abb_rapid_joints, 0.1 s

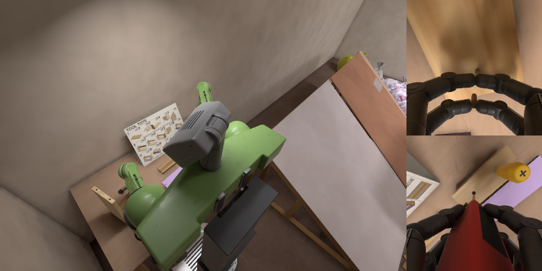R joints 32 27 67 15 53 -141 154, 537 -491 226, -2 -1 -100, -66 -75 2, 21, tips 19 -18 145, 18 19 146, -18 16 145, -18 -16 145. L joints -10 -27 72 58 47 -130 -127, 452 134 58, 0 0 -100, 100 -6 0, 0, tips 18 7 130, 18 -6 130, -18 -9 131, -18 10 131. Torso joints 731. Base. Camera -171 251 1158, 47 -49 -74, -70 -71 3
T_ROB_R: MoveAbsJ [32.1,27.3,66.5,14.9,53.3,-141.0,153.6], vmax, fine, tool0;
T_ROB_R: g_MoveTo 20.7;
T_ROB_R: Set_thumb [18.6,-18.1,145.4];
T_ROB_R: Set_index [18.4,18.6,146.0];
T_ROB_R: Set_middle [-18.4,16.3,145.4];
T_ROB_R: Set_ring [-18.4,-16.4,145.4];
T_ROB_L: MoveAbsJ [-9.5,-26.9,72.2,58.1,46.7,-129.5,-127.2], vmax, fine, tool0;
T_ROB_L: g_MoveTo 0.0;
T_ROB_L: Set_thumb [18.4,7.0,130.0];
T_ROB_L: Set_index [18.4,-5.6,129.8];
T_ROB_L: Set_middle [-18.4,-9.4,131.1];
T_ROB_L: Set_ring [-18.4,9.9,131.1];
Set_torso [731.1];
Set_base [0.0,0.0,0.0];

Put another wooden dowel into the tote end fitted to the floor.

T_ROB_R: MoveAbsJ [32.1,27.3,66.7,14.8,53.4,-141.2,153.7], vmax, fine, tool0;
T_ROB_R: g_MoveTo 6.0;
T_ROB_R: Set_thumb [16.4,17.2,124.3];
T_ROB_R: Set_index [23.4,-31.3,111.0];
T_ROB_R: Set_middle [-13.4,-30.7,108.4];
T_ROB_R: Set_ring [-13.4,30.6,108.4];
T_ROB_L: MoveAbsJ [-9.7,-25.8,71.9,58.9,48.6,-132.3,-137.2], vmax, fine, tool0;
T_ROB_L: Set_thumb [18.4,5.2,129.1];
T_ROB_L: Set_index [18.4,-2.3,127.8];
T_ROB_L: Set_middle [-18.4,-2.7,127.9];
T_ROB_L: Set_ring [-18.4,3.1,127.9];
Set_base [0.2,0.0,0.0];
